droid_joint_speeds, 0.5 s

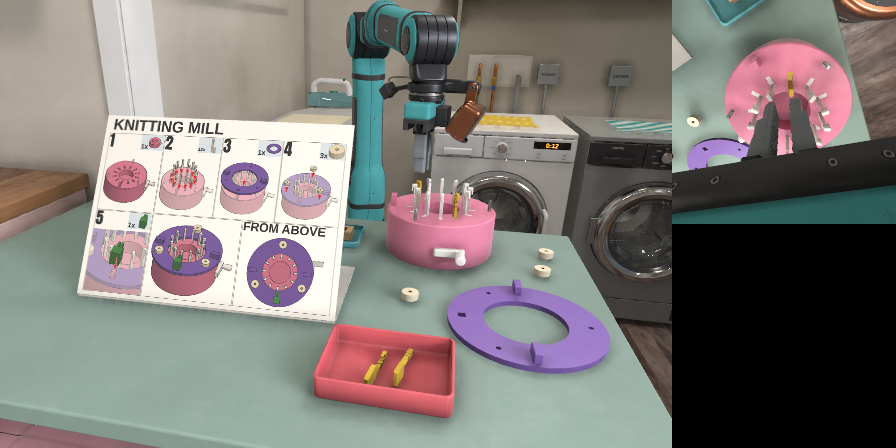R joints -20 -9 104 0 85 -56, 537 173 165, 0 0 -100, -97 24 0, 14. Camera 1497 212 399, -92 -20 -35, -21 98 1

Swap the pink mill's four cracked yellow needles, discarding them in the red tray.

[0.00, -0.03, 0.04, 0.00, -0.01, 0.34, 0.87]
